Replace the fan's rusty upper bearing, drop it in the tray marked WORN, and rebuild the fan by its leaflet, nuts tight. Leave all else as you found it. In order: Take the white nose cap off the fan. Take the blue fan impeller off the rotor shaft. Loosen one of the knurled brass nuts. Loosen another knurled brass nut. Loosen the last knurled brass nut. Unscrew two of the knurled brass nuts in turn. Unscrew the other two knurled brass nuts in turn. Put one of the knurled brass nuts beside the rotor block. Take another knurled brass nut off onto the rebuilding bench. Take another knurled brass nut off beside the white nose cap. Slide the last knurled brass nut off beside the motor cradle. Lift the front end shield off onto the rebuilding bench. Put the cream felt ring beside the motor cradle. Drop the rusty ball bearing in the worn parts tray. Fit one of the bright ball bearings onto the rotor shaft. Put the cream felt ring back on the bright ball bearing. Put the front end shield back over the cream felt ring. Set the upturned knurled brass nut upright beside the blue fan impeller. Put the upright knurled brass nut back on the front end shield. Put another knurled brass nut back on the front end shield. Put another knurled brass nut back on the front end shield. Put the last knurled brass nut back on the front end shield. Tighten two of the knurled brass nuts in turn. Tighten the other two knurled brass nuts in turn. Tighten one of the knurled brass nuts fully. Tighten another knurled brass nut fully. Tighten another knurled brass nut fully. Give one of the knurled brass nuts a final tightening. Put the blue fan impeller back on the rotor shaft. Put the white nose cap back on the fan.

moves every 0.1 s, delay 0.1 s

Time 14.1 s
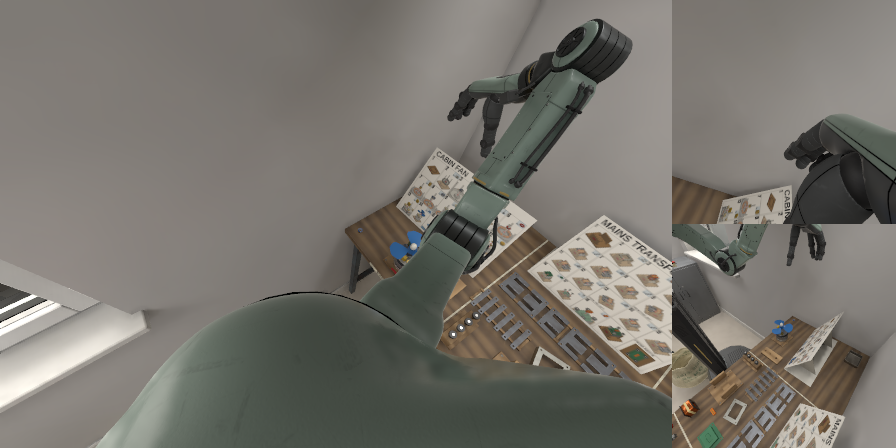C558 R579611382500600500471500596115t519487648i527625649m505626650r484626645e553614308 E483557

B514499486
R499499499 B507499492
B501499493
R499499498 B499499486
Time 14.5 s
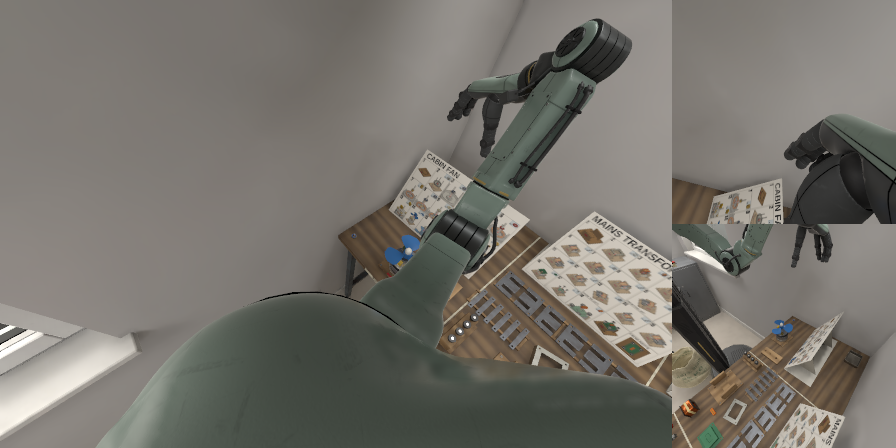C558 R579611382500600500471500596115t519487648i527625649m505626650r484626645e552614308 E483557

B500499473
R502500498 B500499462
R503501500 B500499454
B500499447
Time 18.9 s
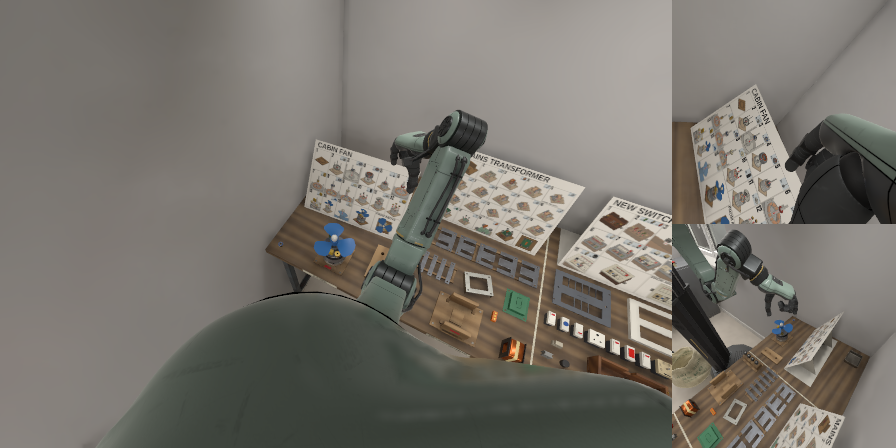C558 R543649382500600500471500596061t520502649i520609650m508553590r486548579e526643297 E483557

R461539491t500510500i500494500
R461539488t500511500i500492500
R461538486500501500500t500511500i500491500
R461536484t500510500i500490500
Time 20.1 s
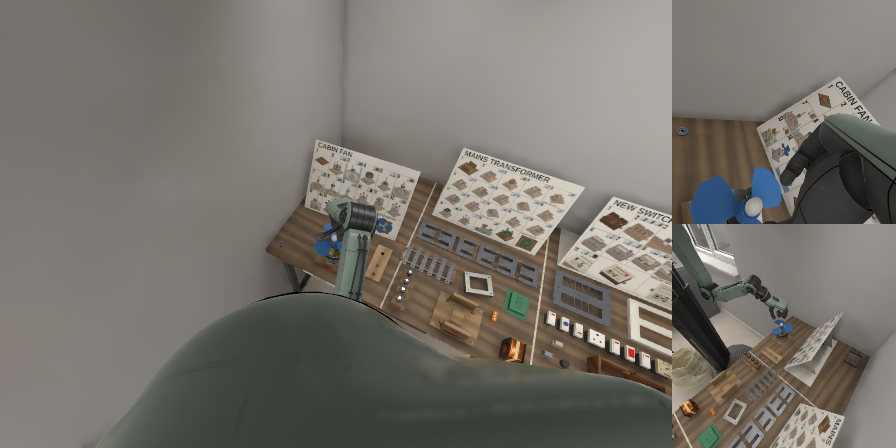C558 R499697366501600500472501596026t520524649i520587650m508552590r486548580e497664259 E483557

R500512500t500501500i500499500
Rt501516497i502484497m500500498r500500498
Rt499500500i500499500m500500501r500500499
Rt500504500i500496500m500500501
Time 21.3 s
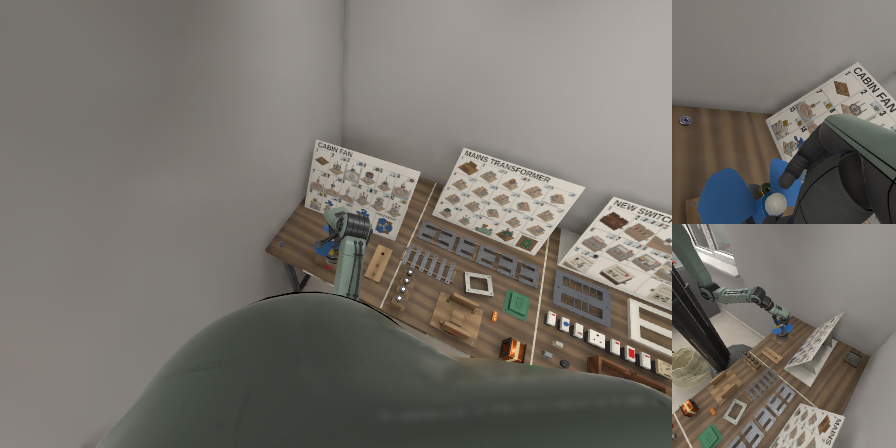C558 R497711369500600499472501596020t519529648i520583649m508552590r486548580e497665257 E483557

hold
Rt500501500
Rt500505501i500497501
Rt500508501i500494501
Rt500511500i501490500
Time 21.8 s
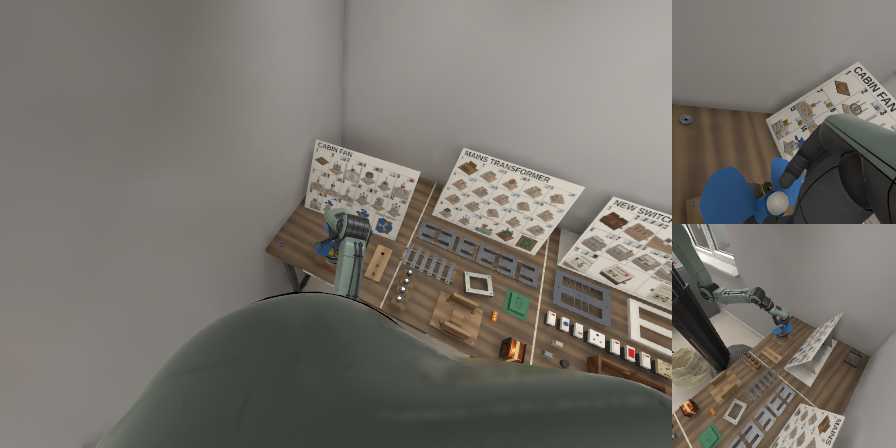C558 R497711369500600500472500596019t519530648i520583650m508552590r486548580e497665257 E483557

Rt500511500i501489500
Rt500506500i501494500
Rt501504498i501495498m500500499
Rt501513495i502487495m500500497r500501497
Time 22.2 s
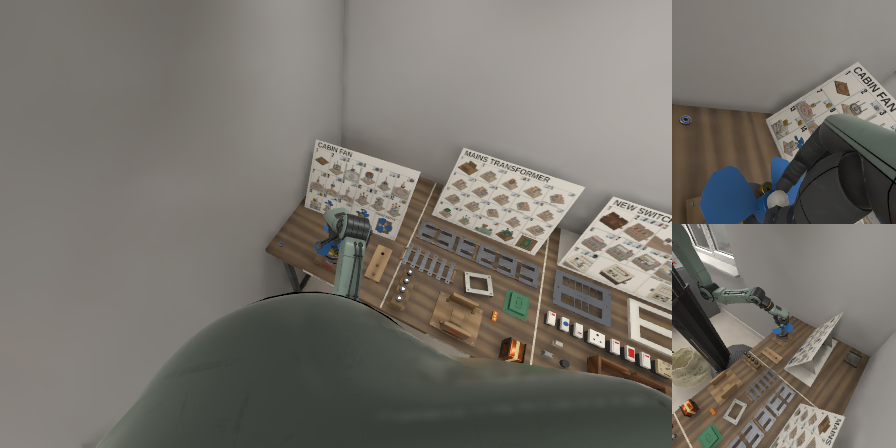C558 R497711369500600500472500596007t519538650i521575651m508552590r486548580e497665257 E483557

Rt502521492i503480492m500499496r500500496
Rt503523492i504479492m500500496
Rt503523492i504478492m500500496r500500497
Rm500500496r500500497
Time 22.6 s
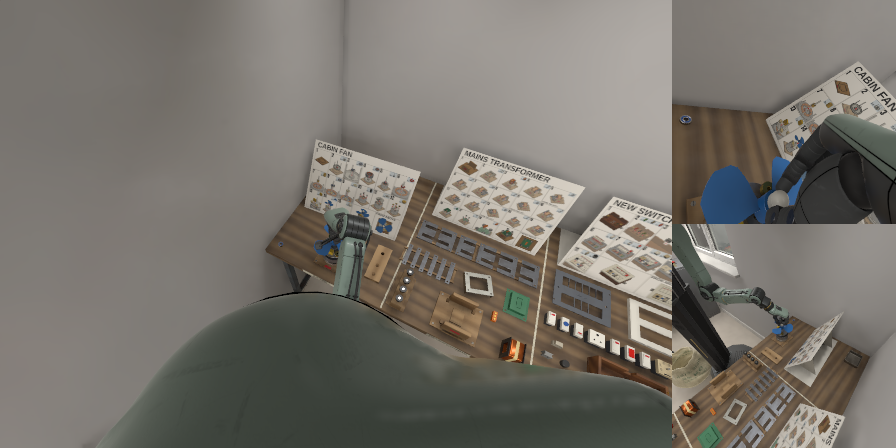C558 R497712369500600500472500596005t519539648i521574650m508552586r486548576e497665257 E483557

Rm500500496r500500497
Rm500500496r500501497
Rm500500496r500501497
hold
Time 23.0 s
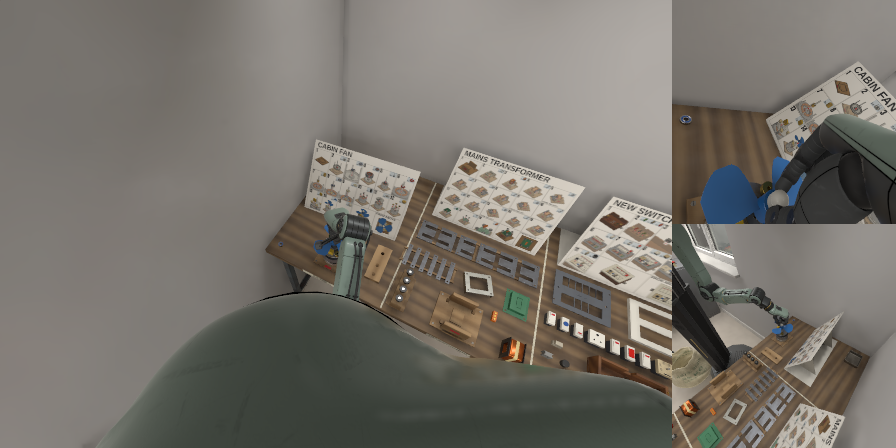C558 R497712369500600500472500596005t519539648i522574650m508552581r486549573e497665257 E483557

Rm500500497r500501497
hold
R500498500m500501498r500501497
R500495500
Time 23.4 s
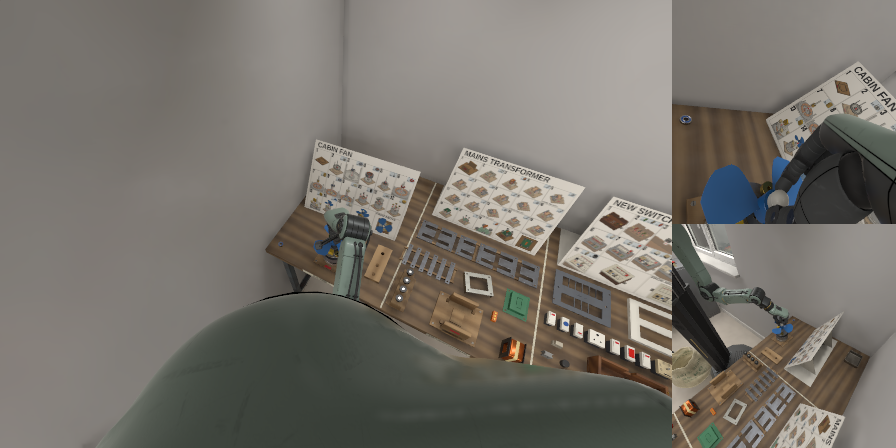C558 R497712369500600500472500596005t519539648i522574650m508553578r486550569e497665257 E483557

R502492499500499500500
R504489496500498500500
R511491485500495500500
R523495469500490501500
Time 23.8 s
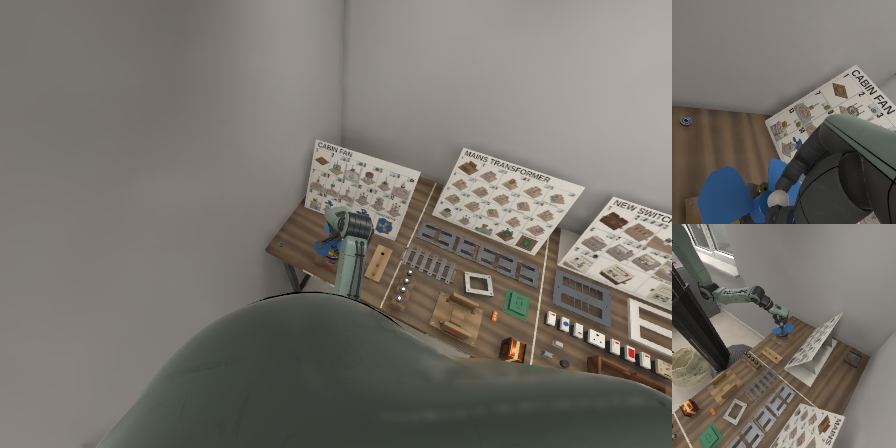C558 R498709368500600500470500596005t519539648i522574650m508553577r486551567e497665257 E483557

R533500457500486501500
R537503453500483500500
R533509457499483500500
R525518467499487500500
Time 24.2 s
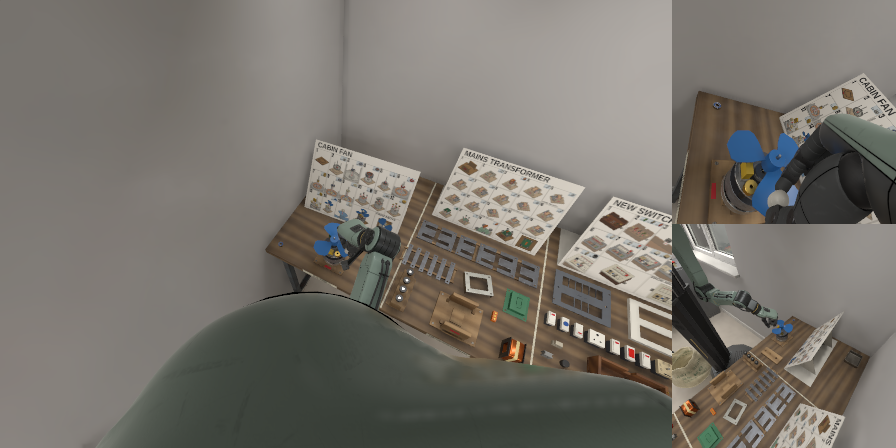C558 R511708352500600501452499588005t519539648i522574650m508553577r486551567e497666249 E483557

R517525478498492499500
R511528486498496499500t504522492m500501499r500501500
R506530492
R503531496
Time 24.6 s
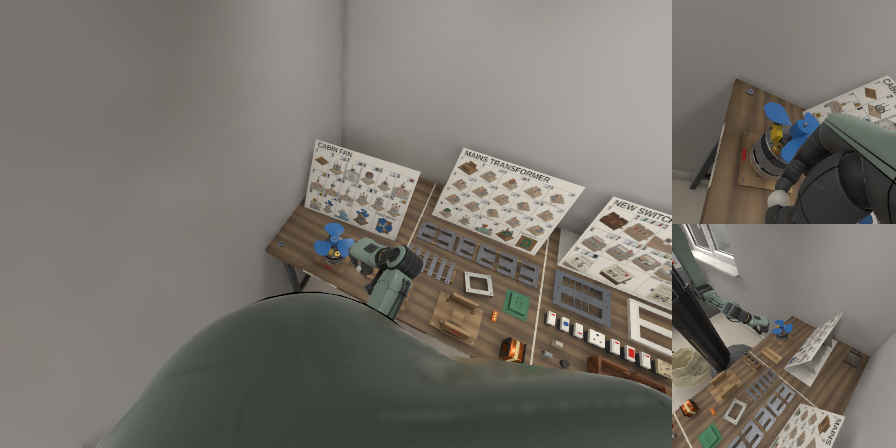C558 R519717340500600500441500580005t519539648i522574650m508554576r486551567e497666246 E483557

R501531498
R500531500
R500531500
R500530500
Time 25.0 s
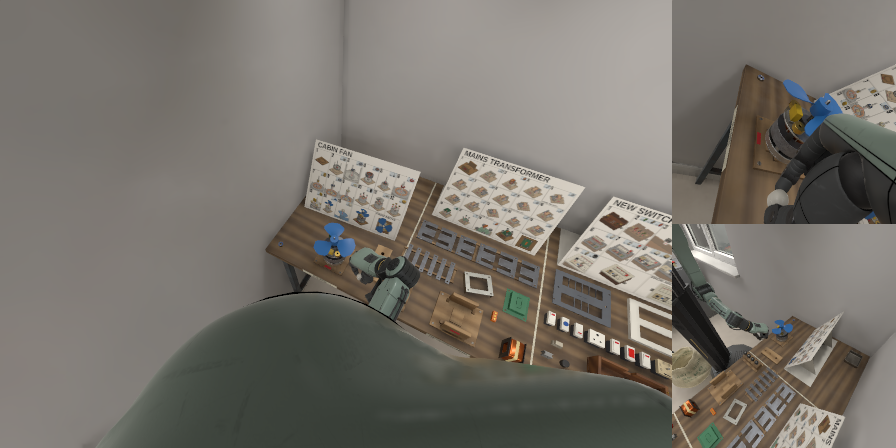C558 R520731340500600500441500580006t521540648i522574650m508554576r486552567e497666246 E483557

R500526499
R500518499
R500510500
R500504500
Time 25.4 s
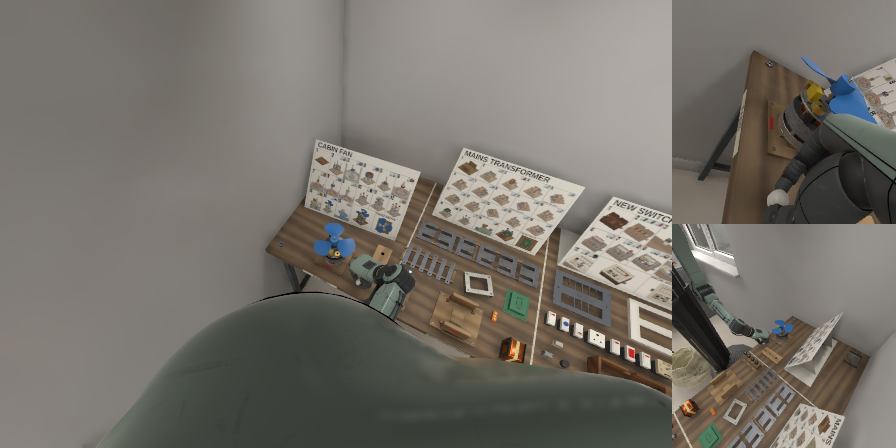C558 R520743339500600499440500580006t521540648i522574650m508554576r486552567e498666247 E483557

hold
hold
hold
R500506500
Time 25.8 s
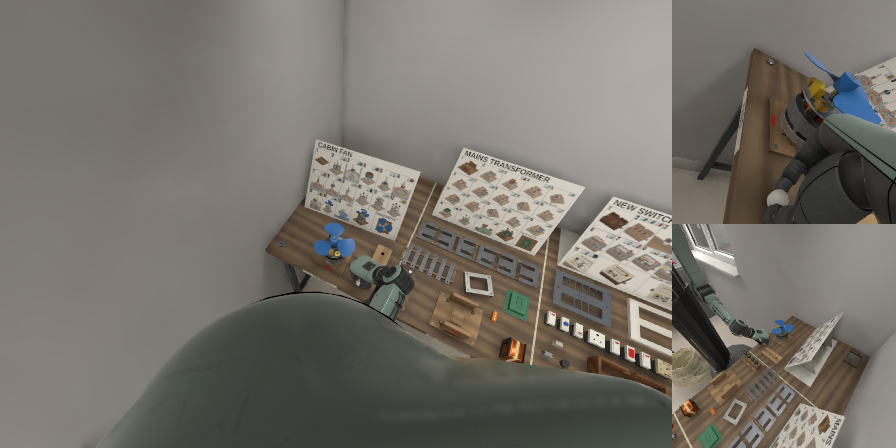C558 R520744339500600500441500580006t521540648i522574650m508554576r486552567e498666247 E483557

R500511500
R500508500
hold
hold
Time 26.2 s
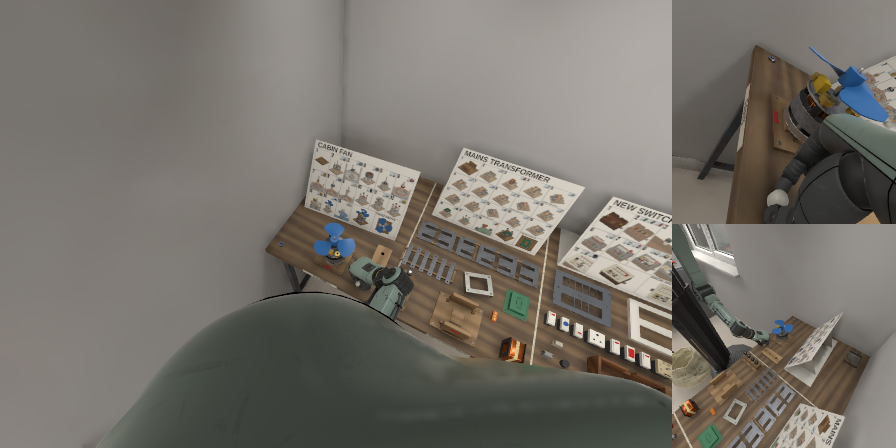C558 R520747339500600500441500580006t521539648i522574650m508554576r486552567e498666248 E483557

R500501500t501511497i501489497
Rt500499500i500499500
Ri500501500
hold
Rt500501500i500502500
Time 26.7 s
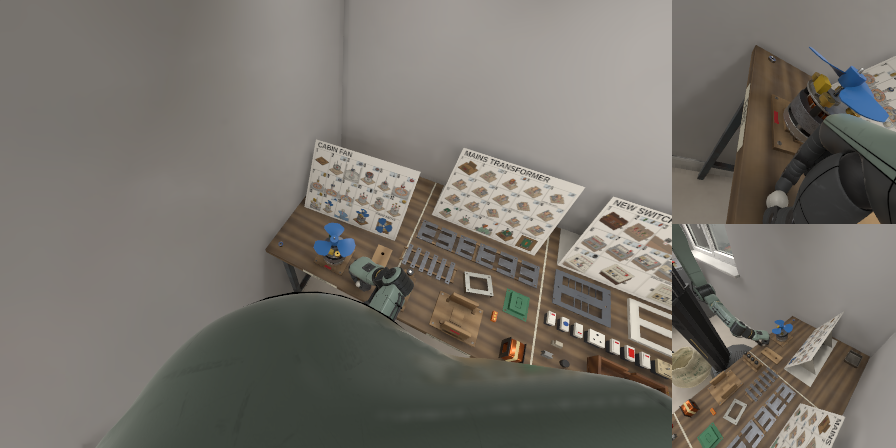C558 R520746339500600500441500580009t521537649i522574650m508554576r486552567e498666248 E483557

Rt500500499i500502500
Rt500496500i499506500m500500501r500500501
Rt499491500i498510500m500499506r500498505
Rt499490500i498511500m500499507r500497508
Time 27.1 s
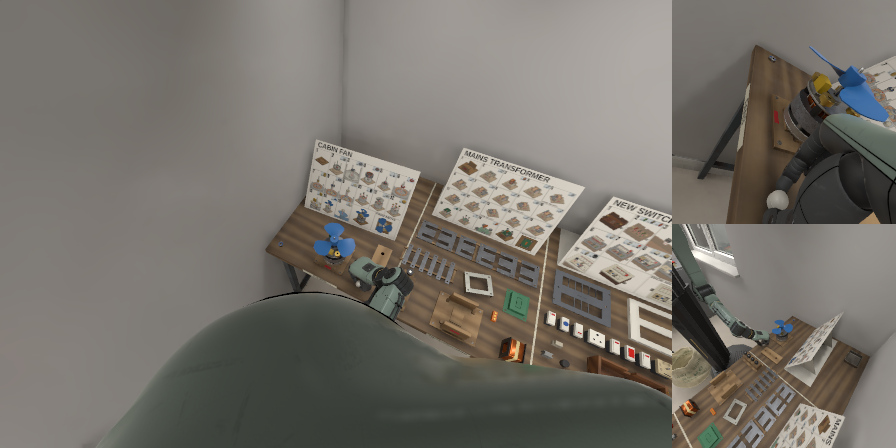C558 R520747339500600500441500580011t521535648i521577649m508554576r486552568e498666248 E483557

Rt498491500i498510500m500500507r500497508
Ri498507500m500500504r500499507
Rt499499500m500499507r500500505
Rt500502501i500498501
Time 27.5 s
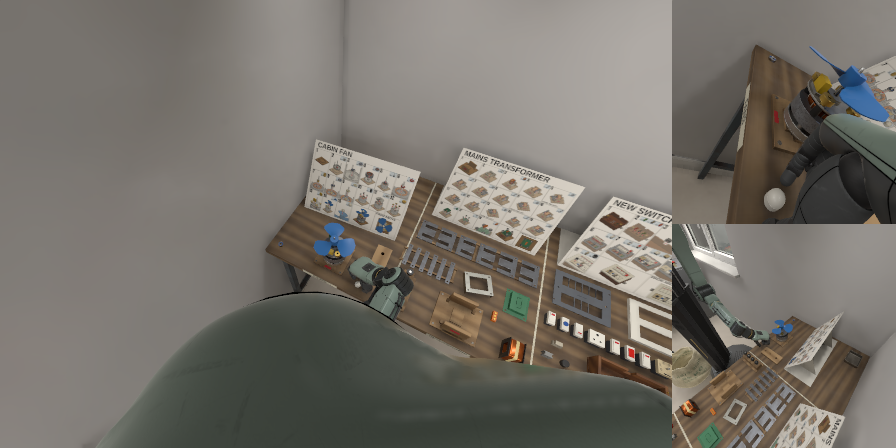C558 R520747339500600500441500580026t519526648i519587649m508553584r486548578e498666248 E483557

R500500500
R500493500t500503500
R500482500t501507499i501494499
R500468501t500501500i500498500
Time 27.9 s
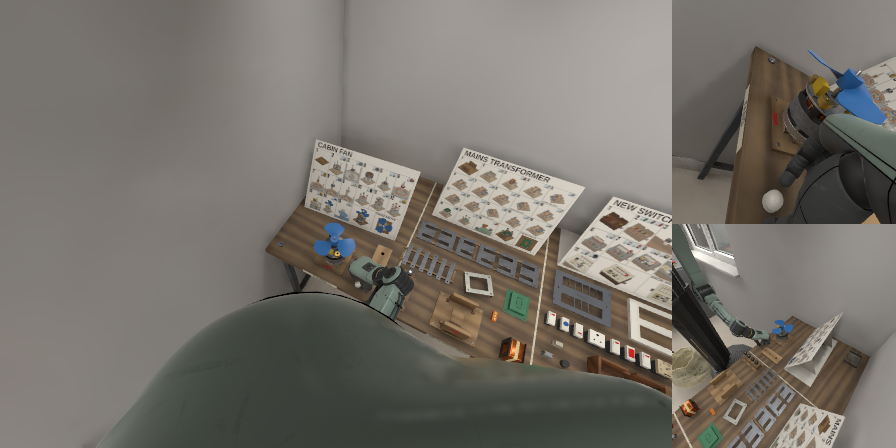C558 R520744339500600500441500580021t520529649i520585650m508552589r486549580e498666248 E483557

R500455500
R499449501
R497447504
R492450510500504501500t500499500
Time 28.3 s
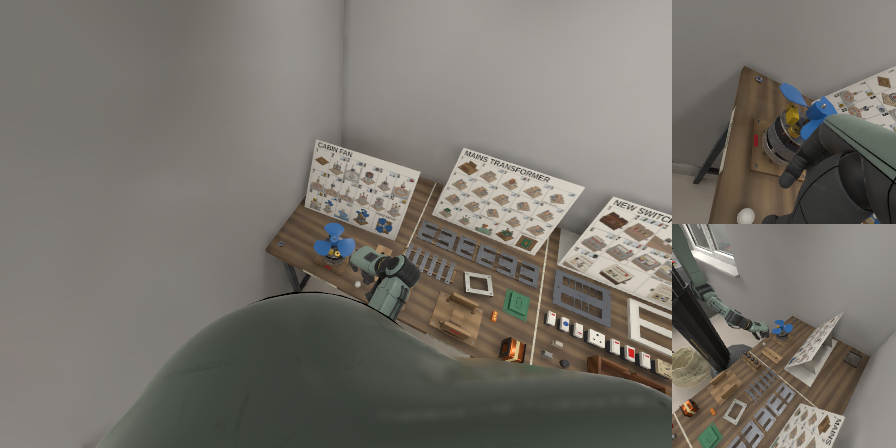C558 R520724340501600500441500581020t520529649i520584650m508552589r486549580e496666245 E483557

R486458518500510501500
R481470525499517501500t500498500i500501500
R478481529499522500500
R476488531500523500500
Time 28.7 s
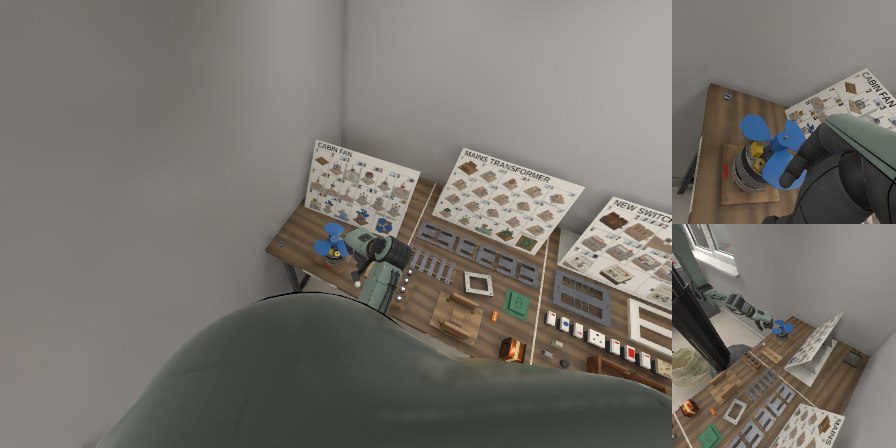C558 R513708348500600499457501590021t520528649i520584650m508552589r486549580e496666246 E483557

R475492532501523500500t500498500i500502500
R475495533501523500500
R476499531501521500500t500498500
R479502527501518500500t500498500i500502500
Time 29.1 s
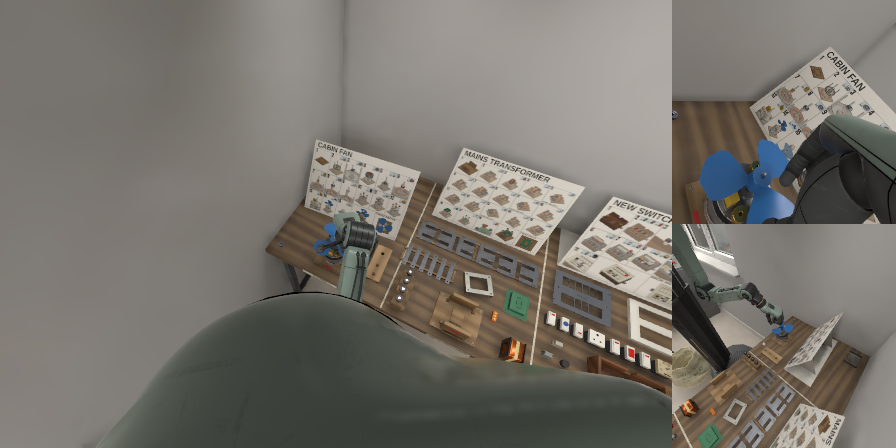C558 R503705362500600499491501600024t519526649i520586650m508552589r486549580e496666250 E483557

R485506518501513500500
R494508508
R499507501501501500500
hold
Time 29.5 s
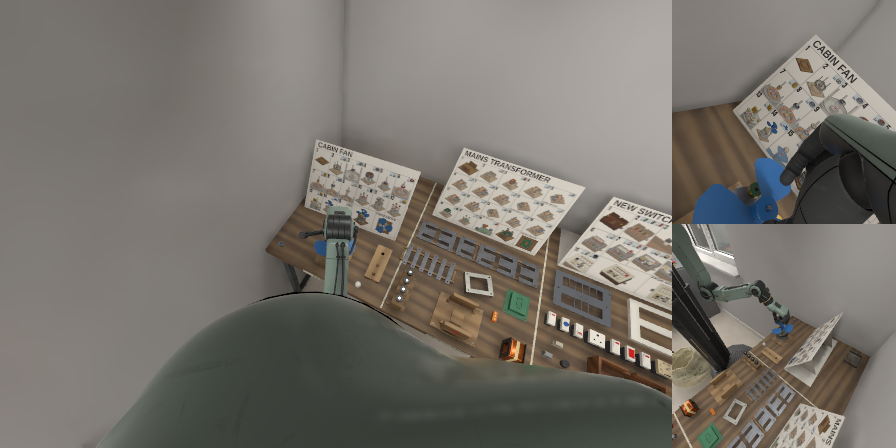C558 R498708369500600499506501600027t519525649i520588650m508552589r486549580e495665254 E483557

hold
hold
R500508500500501500500
R500515500500502500500
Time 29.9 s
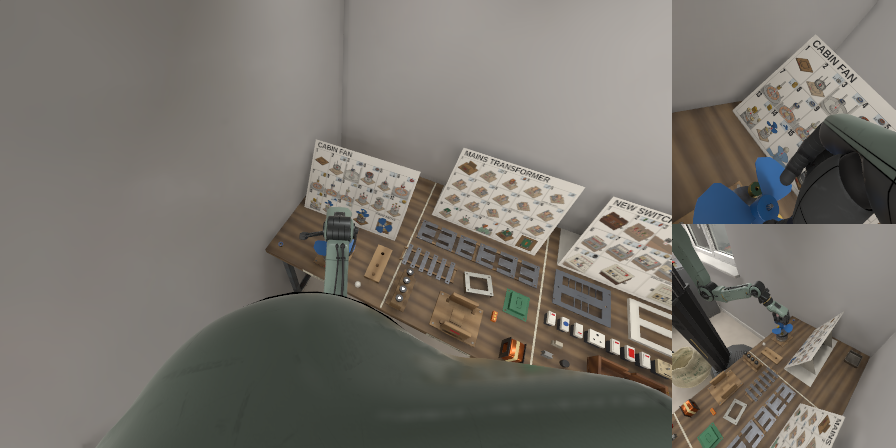C558 R498708369500600500506500600027t519525649i520588650m508552589r486549580e495665254 E483557

R500516500
R500512500
R500507499
hold
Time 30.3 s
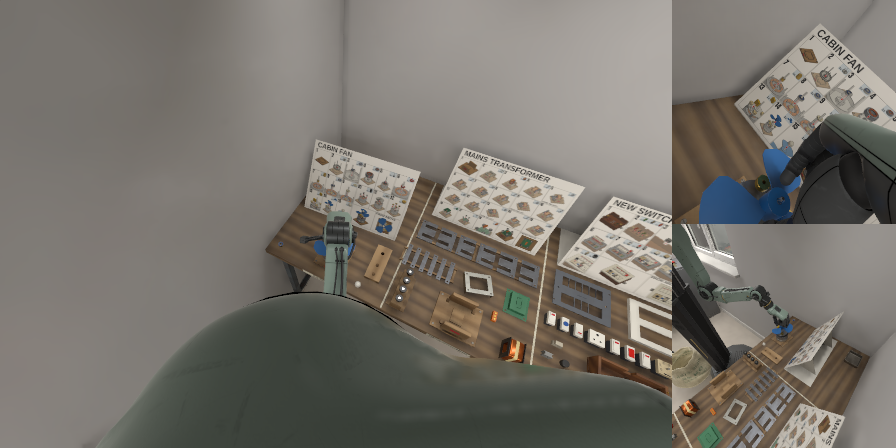C558 R497714369500600500508500600027t519525649i520588650m508552589r486549580e495665253 E483557

hold
Rt500503500i500497500
Rt500507500i500493500
Rt500510500i500490500
